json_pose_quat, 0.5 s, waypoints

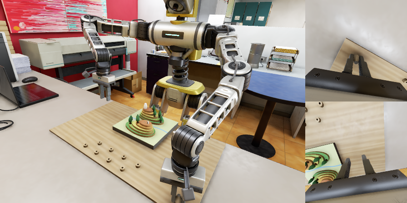R 376 -211 141, 0 0 -100, 1 -100 0, 35. L 572 311 33, 0 0 -100, 30 -96 0, 17. Base. Camera 894 417 496, -76 -50 -43, -56 82 4
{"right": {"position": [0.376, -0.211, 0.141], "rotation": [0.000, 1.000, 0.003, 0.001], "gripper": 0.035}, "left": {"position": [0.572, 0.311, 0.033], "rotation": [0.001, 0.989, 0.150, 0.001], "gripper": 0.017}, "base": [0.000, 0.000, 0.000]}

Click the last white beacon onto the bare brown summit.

{"right": {"rotation": [0.001, 1.000, 0.002, 0.001]}, "left": {"position": [0.517, 0.241, 0.089], "gripper": 0.009}}
